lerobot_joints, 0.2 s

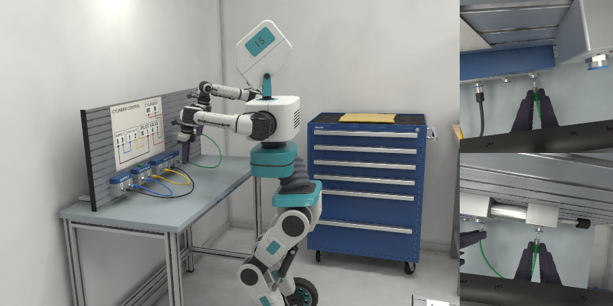R joints 102 52 -84 95 -90 96 -133, 524 -287 182, 21 -2 -98, -7 -100 0, 13. L joints 98 -3 -101 66 -86 71 -114, 538 -103 66, 19 -15 -97, -8 -99 14, 13. Torso joints 289. Base. Camera -382 1988 621, 30 -93 -22, -95 -30 -4
{"right_j1.pos": 101.9, "right_j2.pos": 52.1, "right_j3.pos": -84.2, "right_j4.pos": 95.4, "right_j5.pos": -90.1, "right_j6.pos": 96.3, "right_j7.pos": -132.7, "right_grip.pos": 10, "left_j1.pos": 97.6, "left_j2.pos": -3.1, "left_j3.pos": -101.0, "left_j4.pos": 66.0, "left_j5.pos": -85.7, "left_j6.pos": 70.5, "left_j7.pos": -114.4, "left_grip.pos": 10, "t1.pos": 288.9, "forward.pos": 0.0, "left.pos": 0.0, "turn_left.pos": 0.0}

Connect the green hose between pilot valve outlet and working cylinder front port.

{"right_j1.pos": 101.8, "right_j2.pos": 51.5, "right_j3.pos": -84.2, "right_j4.pos": 94.4, "right_j5.pos": -90.4, "right_j6.pos": 96.2, "right_j7.pos": -133.3, "right_grip.pos": 0, "left_j1.pos": 97.3, "left_j2.pos": -3.5, "left_j3.pos": -100.9, "left_j4.pos": 64.3, "left_j5.pos": -85.5, "left_j6.pos": 70.6, "left_j7.pos": -115.6, "left_grip.pos": 0, "t1.pos": 288.9, "forward.pos": 0.0, "left.pos": 0.0, "turn_left.pos": 0.0}
